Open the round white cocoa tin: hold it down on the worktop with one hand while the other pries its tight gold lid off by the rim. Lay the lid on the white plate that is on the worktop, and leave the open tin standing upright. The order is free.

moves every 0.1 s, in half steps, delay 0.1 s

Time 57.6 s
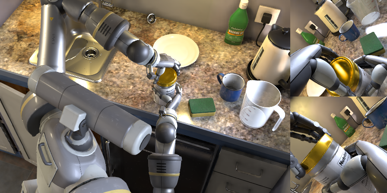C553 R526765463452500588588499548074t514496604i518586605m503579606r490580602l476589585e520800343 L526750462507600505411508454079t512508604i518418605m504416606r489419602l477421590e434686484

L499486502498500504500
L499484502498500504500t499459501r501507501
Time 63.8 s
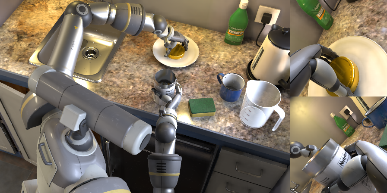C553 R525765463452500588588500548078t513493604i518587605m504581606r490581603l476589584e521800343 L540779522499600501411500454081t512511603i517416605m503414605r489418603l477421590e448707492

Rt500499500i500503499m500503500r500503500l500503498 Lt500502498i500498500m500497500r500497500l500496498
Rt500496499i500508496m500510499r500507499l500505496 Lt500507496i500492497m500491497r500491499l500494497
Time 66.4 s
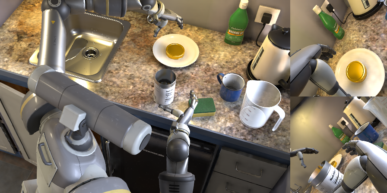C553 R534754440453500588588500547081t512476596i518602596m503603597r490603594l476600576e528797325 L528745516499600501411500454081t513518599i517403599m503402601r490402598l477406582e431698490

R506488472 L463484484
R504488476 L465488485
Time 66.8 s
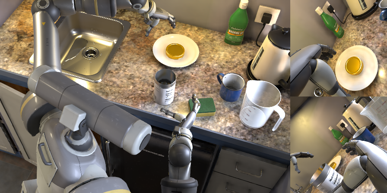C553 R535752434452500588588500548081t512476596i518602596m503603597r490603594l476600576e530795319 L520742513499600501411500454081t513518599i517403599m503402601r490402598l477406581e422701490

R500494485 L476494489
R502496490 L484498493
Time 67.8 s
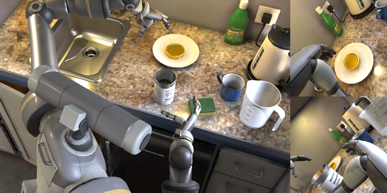C553 R536750431452500588588500548081t512476596i518602596m503603597r490603594l476600576e531794316 L515741510499600500411499454081t513518599i517403599m503402601r490402598l476405581e416705490

hold
hold
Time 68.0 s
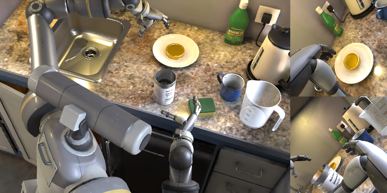C553 R536750431452500588588500548081t512476596i518602596m503603597r490603594l476600576e531794316 L515741510499600500411499454081t513518599i517403599m503402601r490402598l476405581e416705490

done
